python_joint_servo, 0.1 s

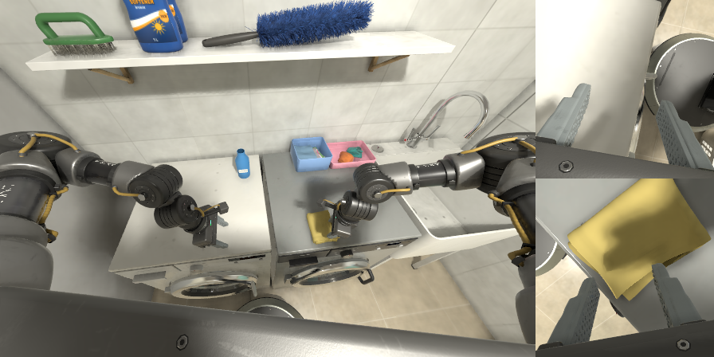R joints 86 32 -119 118 -59 -24 93, 435 -205 377, 13 7 -99, 97 -20 11, 51. L joints 81 44 -110 138 -53 -31 93, 355 175 426, 14 -35 -93, -98 -21 -7, 63. Torso joints 865. Base. Head 5 50. Camera 127 6 1006, 64 6 -77, 9 -100 0
right.servo_j([1.507, 0.552, -2.069, 2.063, -1.028, -0.411, 1.622])
right.gripper.move(0.051)
left.servo_j([1.414, 0.776, -1.913, 2.411, -0.930, -0.536, 1.616])
left.gripper.move(0.063)
torso.move(0.865)
base.move(0.000, 0.000, 0.000)
head.move(0.089, 0.871)

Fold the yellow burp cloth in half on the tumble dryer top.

right.servo_j([1.475, 0.594, -2.079, 2.086, -0.954, -0.454, 1.405])
right.gripper.move(0.052)
left.servo_j([1.415, 0.774, -1.913, 2.412, -0.931, -0.537, 1.618])
